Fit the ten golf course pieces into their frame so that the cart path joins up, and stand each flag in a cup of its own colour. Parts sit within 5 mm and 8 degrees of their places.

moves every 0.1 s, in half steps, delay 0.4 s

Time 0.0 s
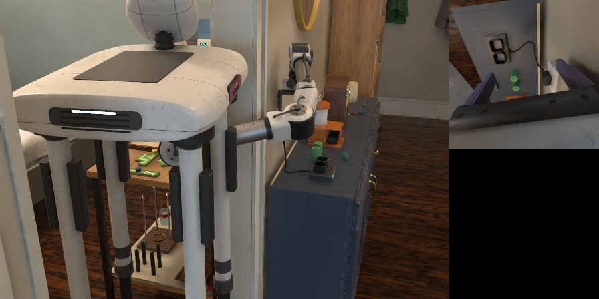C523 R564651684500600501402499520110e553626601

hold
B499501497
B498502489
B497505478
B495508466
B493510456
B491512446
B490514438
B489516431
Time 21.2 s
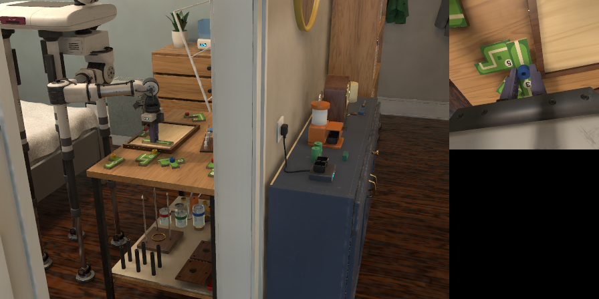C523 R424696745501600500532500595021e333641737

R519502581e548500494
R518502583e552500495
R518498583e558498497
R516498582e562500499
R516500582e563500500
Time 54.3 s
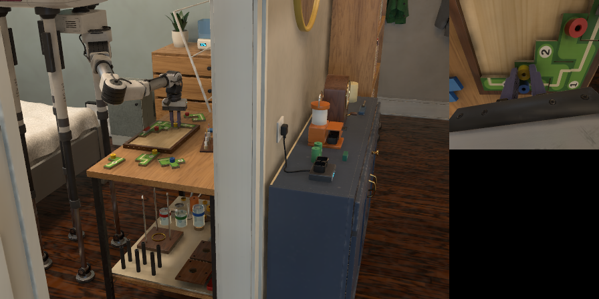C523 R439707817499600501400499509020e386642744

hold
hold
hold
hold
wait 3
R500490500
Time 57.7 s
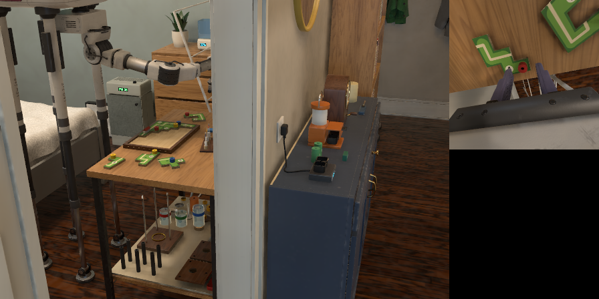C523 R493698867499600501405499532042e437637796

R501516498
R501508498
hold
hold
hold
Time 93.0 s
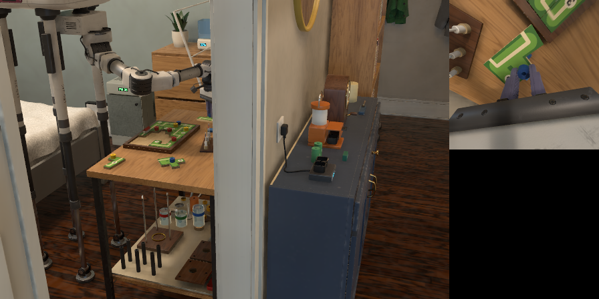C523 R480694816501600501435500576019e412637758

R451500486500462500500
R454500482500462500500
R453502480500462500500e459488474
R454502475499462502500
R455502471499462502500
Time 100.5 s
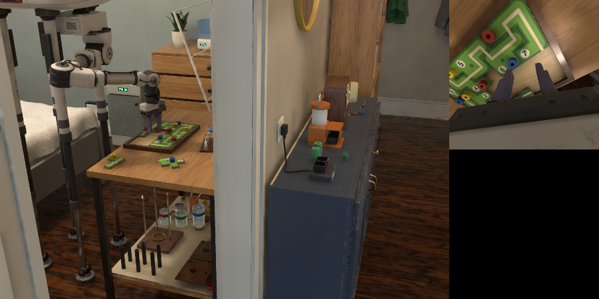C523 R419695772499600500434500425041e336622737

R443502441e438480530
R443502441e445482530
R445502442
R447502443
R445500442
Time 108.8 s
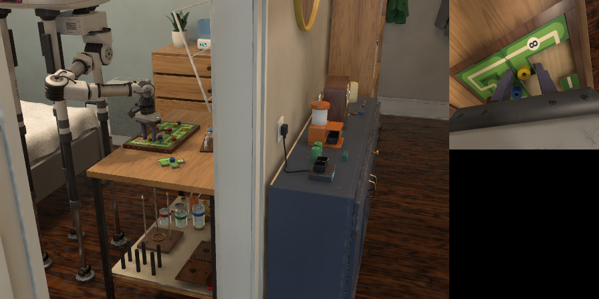C523 R414707771500600501416500554042e330636740

R501480498
R501466498
R501456498500502500500
R510452482500506500500
R522456464499510502500
R533476450500516500500
R537494440500520500500e521492495
R537504433500520500500
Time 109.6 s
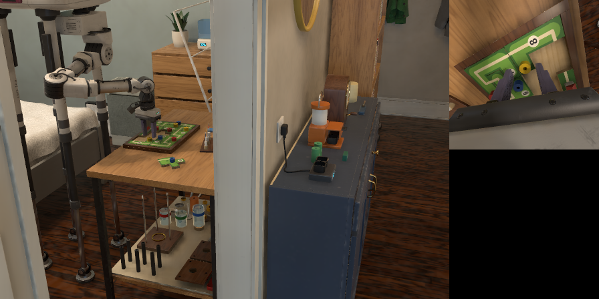C523 R415700771501600501416500555042e330633740

R538504431500520500500
R539504430500520500500
R541500431498520499500
R540500433498520499500
R541500434500520500500
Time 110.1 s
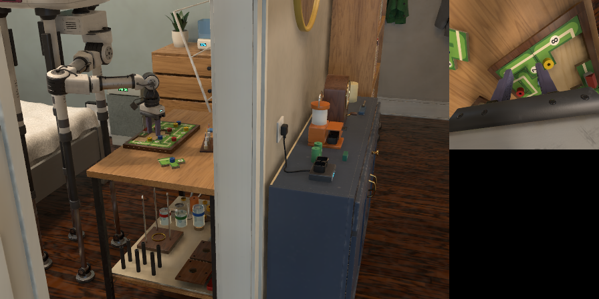C523 R422695758500600501425499566042e334630738

R540502433500520500500e538496495
R540504433498520499500e538494495
R540504433498520499500
R539506437498520499500
R535516446498518499500
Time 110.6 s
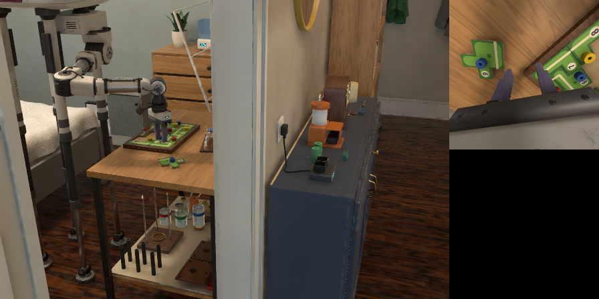C523 R433695740500600502438499579042e342631737

R528532456498514499500
R517544473500508500500
R505546486
R501540498e503514502
R502530501
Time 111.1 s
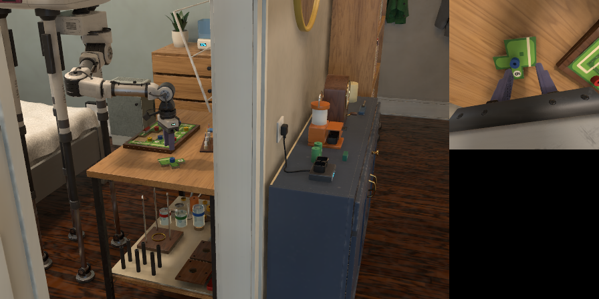C523 R442697723501600501453499588042e353632736

R499522502
R500514500
R500506500
hold
hold
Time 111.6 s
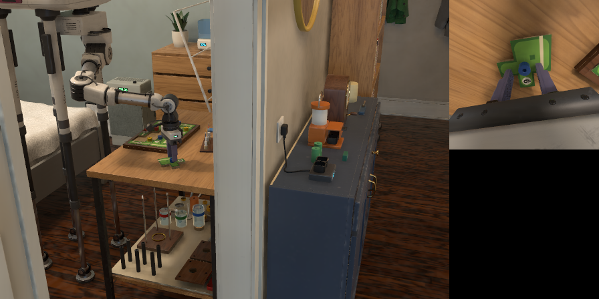C523 R445707720500600501456499590042e356636737

R500500500500500500460
R500500500500500500460
R500500500500500500460
R500500500500500500465
hold
hold
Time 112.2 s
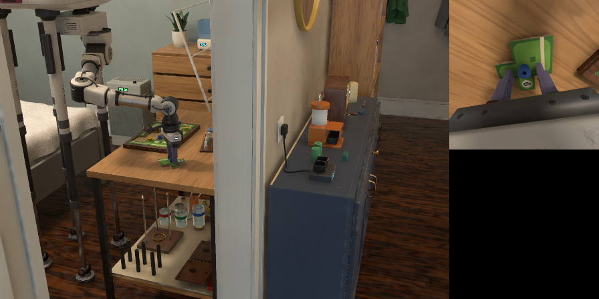C523 R445709720501600501456499590042e356637737

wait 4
R500490500
R500478500
R500464500
R499454502
R493442510500496500500
R486440524500490500500e479464495
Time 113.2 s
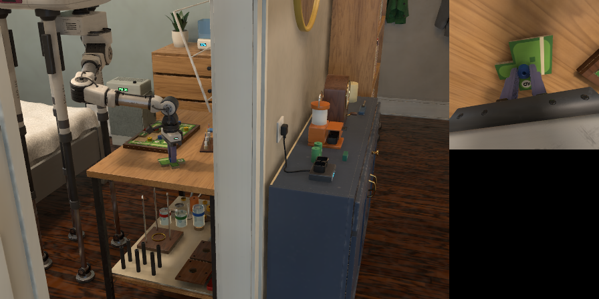C523 R445709720501600501456499590021e356637737

R475458543500482500500
R465482561500476500500
R459498569502472501500
R456500570502472501500
R456498570502472501500
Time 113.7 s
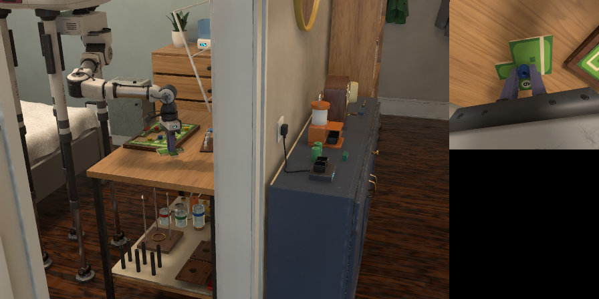C523 R443696722501600501453500588021e353631736

R458498571500472500500e463494504
R461500570500472500500e468492504
R461502570502472501500
R461500570502472501500
R461502570502472501500
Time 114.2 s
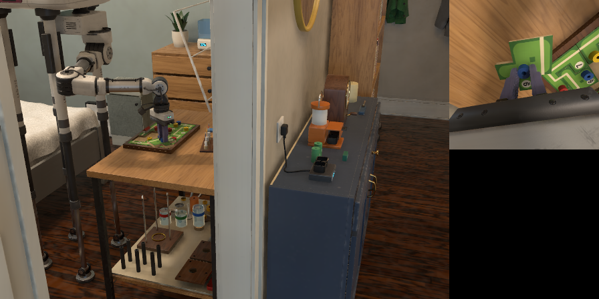C523 R433694739501600501434500575021e342631737

R459502569500472500500
R459502569500472500500
R459500569500472500500e483492503
R459498569500472503500
R459498566502474501500
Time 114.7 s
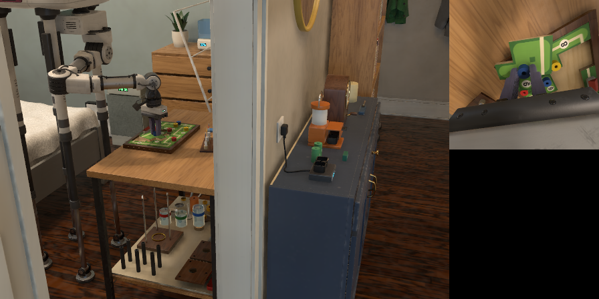C523 R423694758500600501417500556021e334630738

R463502560502476501500
R475518543500482500500
R486534527500488500500
R494538513
R498532506
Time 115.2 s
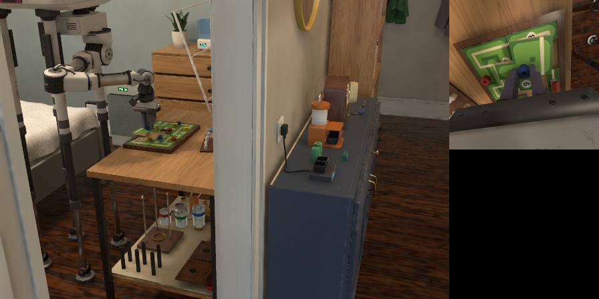C523 R413694776500600501406500533021e330629739

R500522500
R500514500
R500508500
hold
hold
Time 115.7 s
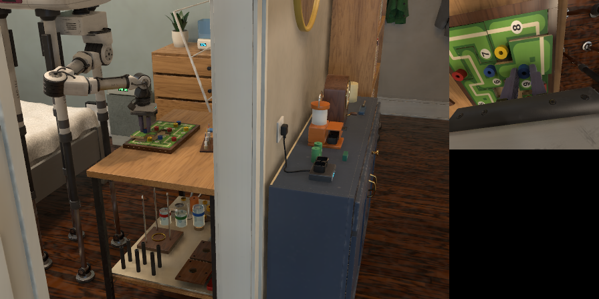C523 R409701783500600501403500524021e329633740

hold
R502498501
R504498501
R506500499
hold
R500502500
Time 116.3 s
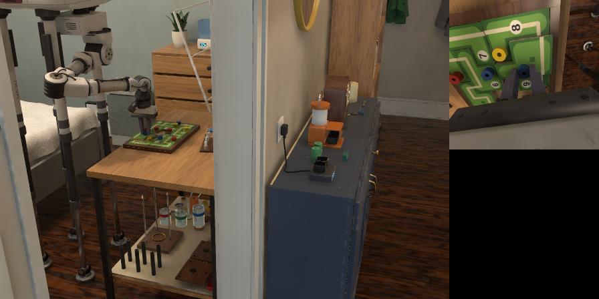C523 R409703783500600501403500524021e329634740

R500506500
R500508500
R500508500
R500506500
R500506500
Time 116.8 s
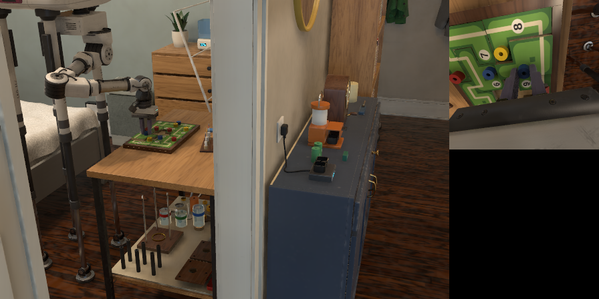C523 R410703783500600501403500524021e330634739

R500506500
R498508499
R498506499
hold
hold
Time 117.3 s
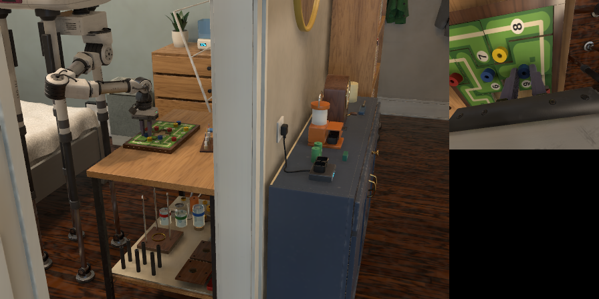C523 R410705783500600501403500524021e330635740

hold
R497500500
hold
R497500500
hold
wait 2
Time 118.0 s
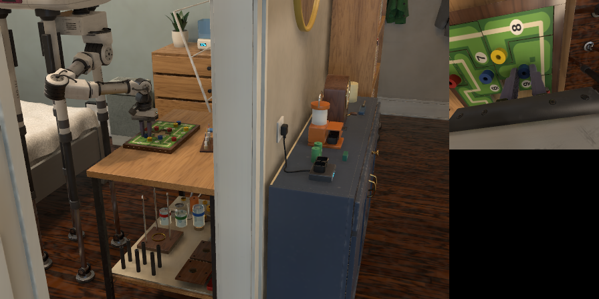C523 R409706783500600501403500525021e330635740

R499502502500500500521
hold
hold
hold
hold
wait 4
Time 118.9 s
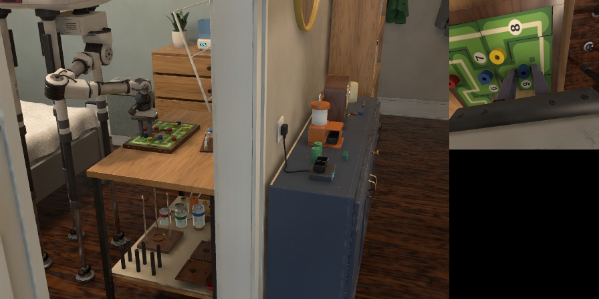C523 R409706783500600501403500524035e330635740

hold
R501490498
R500478497
R499464502
R502454504
R520452509
R541458514500498500500
R560476522
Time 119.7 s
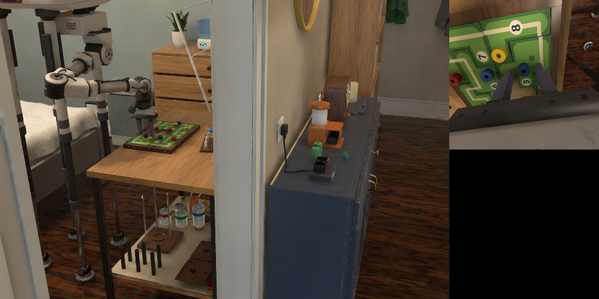C523 R409703783500600501403500524042e329634740

R569494526
R573502529500498500500
R574502530500498500500
R576502531500498500500
R576502531500498500500e594502509
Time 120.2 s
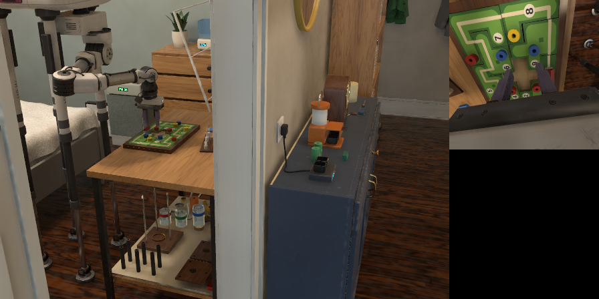C523 R418694786500600501403500524042e339631737

R577502529e589500513
R575500528501498498500e583502517
R575502528e580504519
R574500527500498500500
R574500530498498499500
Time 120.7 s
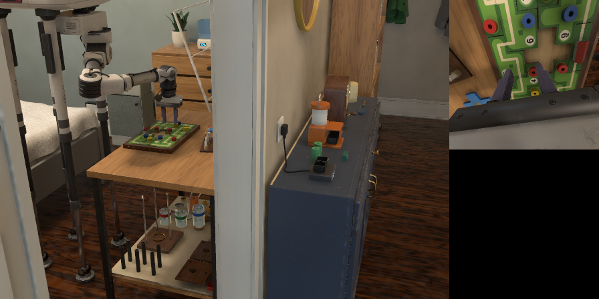C523 R438694794499600501402499522042e365633737

R574500530
R574502530501498498500
R573502529501498498500
R573502529
R574502530498498499500
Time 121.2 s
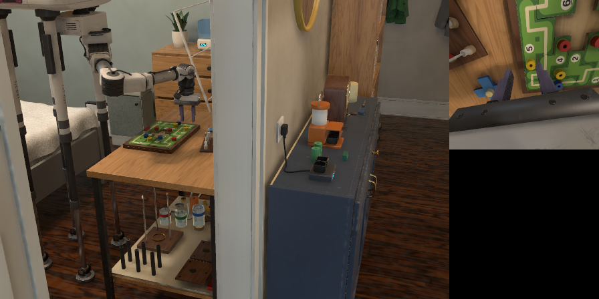C523 R457695801499600501402499520042e386634742

R575502528e562492543
R572504526501496498500e558492543
R564516523
R552532519
R532542513
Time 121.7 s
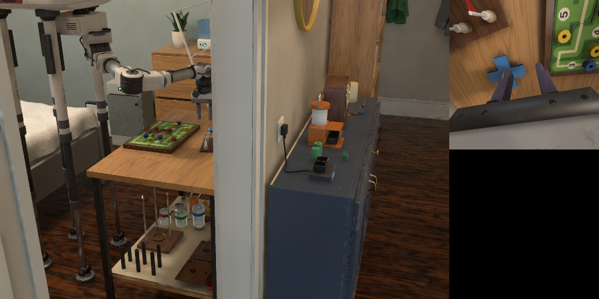C523 R477695809499600501402499519042e404635752

R514546505
R502542501
R500534500
R500524500
R500516500
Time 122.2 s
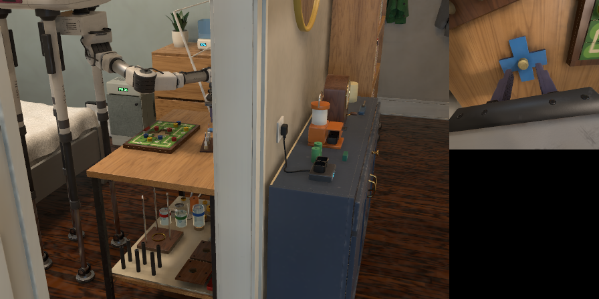C523 R490702814499600501402499517042e415636761

hold
hold
hold
R500500500500500500460
R500500500500500500460
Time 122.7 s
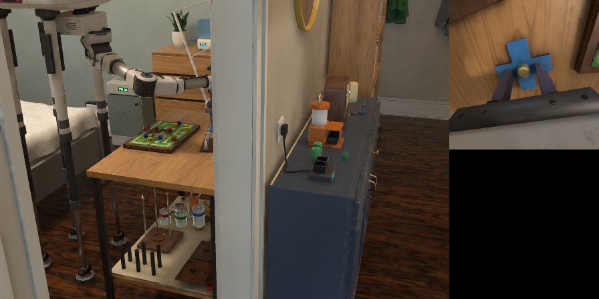C523 R490709814500600501402499517042e415641763

R500500500500500500460
hold
R500500500500500500465
hold
hold
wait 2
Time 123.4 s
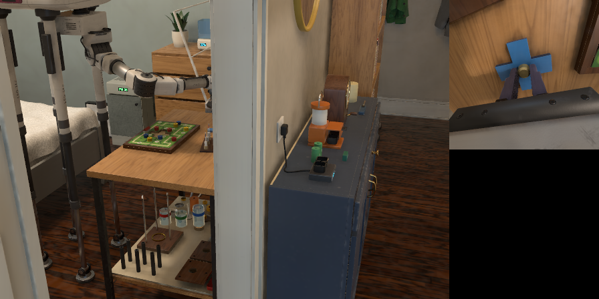C523 R490709814500600501402500517021e415641762

hold
R500490500
R500478500e502482497
R501462498
R497452498
R483444493
R465444490499502502500
R443462484499504502500
R426486480500506500500e446492455
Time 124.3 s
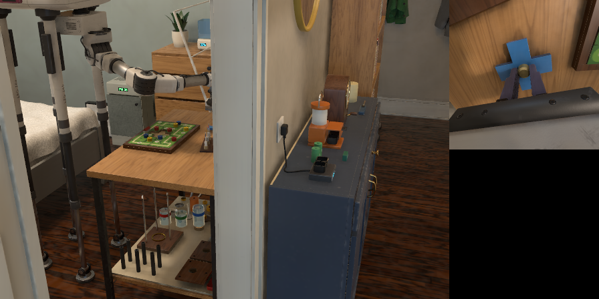C523 R490705814500600501402500517021e416638762

R417500479500506500500
R416502478502506501500
R414500479500506503500
R416498478500506503500
R417498479499506502500e432498465
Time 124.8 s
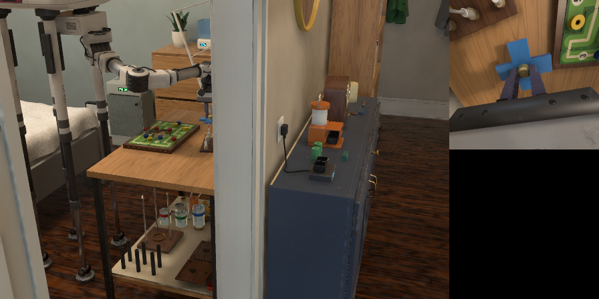C523 R479694811500600501402500520021e408634754

R417498479e428496467
R417500479500504500500e426496470
R416500478502506501500
R417500476500506503500
R421496477499506502500
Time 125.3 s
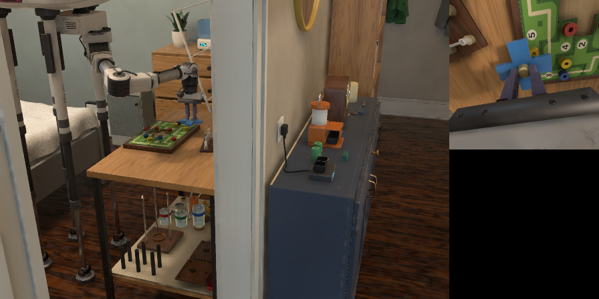C523 R457694805500600501403500525021e390635744

R423498478500506500500
R428502481500506500500
R444518486
R462532491500502503500
R482538495
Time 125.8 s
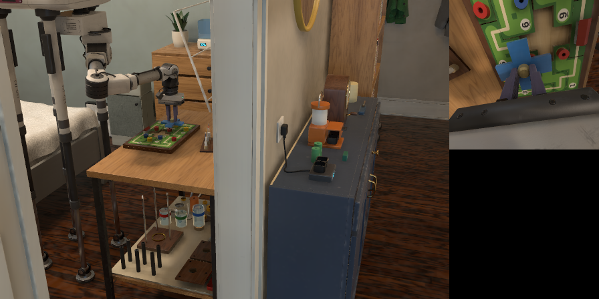C523 R436694799500600501405500530021e369634738

R495532497
R500524500
R500516500
R500508500
hold
